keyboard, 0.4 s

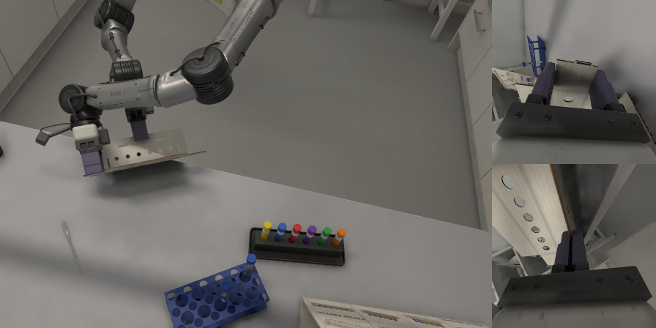R -213 889 711, 26 53 -81, -16 85 50, 2. L -298 854 570, 26 53 -81, -17 85 50, 53. Base. Camera 937, 7 81 58, 100 -8 0

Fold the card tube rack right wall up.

R> x2 L> w1 z19
